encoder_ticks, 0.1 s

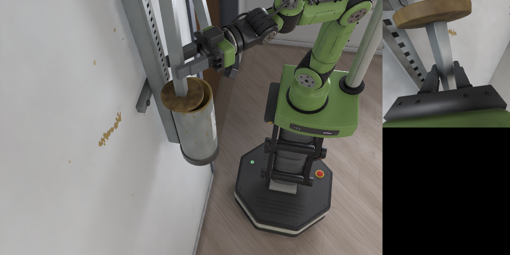R joints 112 -11 56 93 -10 -2 14, 378 -324 1642, 70 -71 8, 70 71 7, 35. Torso joints 381. Camera 864 -100 2265, -47 -21 -86, -24 96 -11
3321,1918,2689,3101,1933,2022,2208,35,381

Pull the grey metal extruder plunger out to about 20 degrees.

3326,1933,2734,3090,1975,2019,2213,0,381
